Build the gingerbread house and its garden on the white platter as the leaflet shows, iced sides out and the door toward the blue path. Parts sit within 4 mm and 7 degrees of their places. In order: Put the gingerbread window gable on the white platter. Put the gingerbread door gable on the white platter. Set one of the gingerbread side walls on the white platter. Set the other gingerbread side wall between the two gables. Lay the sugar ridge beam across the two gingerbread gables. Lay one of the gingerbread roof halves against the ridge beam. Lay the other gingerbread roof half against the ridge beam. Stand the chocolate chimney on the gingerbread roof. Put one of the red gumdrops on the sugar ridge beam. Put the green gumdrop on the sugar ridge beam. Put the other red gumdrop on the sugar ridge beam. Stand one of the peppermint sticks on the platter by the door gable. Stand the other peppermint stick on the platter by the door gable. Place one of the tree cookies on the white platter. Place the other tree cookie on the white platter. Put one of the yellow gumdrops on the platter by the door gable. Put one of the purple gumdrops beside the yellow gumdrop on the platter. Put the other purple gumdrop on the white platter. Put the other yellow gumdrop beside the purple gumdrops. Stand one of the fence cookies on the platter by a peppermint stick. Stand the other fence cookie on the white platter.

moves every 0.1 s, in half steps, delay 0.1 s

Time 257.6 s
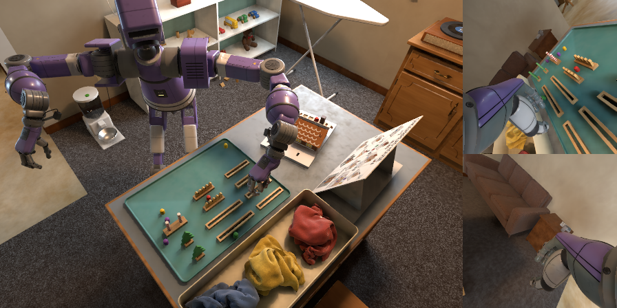C549 R327704418500600500458500409033t515522625i524571626m506571625r490540566e292662502 L524717392512597481580502560027t515474624i524432625m506432625r490460566e538661486

L438524421496504497500
L438522419496504497500
L443526424496504497500
L452538435496504499500
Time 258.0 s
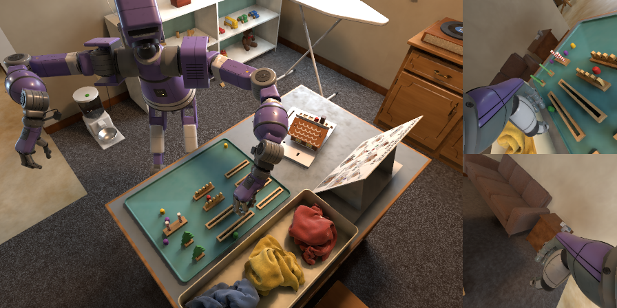C549 R327705418500600500458500409033t515522625i524571626m506571625r490540566e292662502 L511722376512597479582502557027t515474624i524432625m506432625r490460566e528662469

L463552451
L478556472
L490550486
L497538493
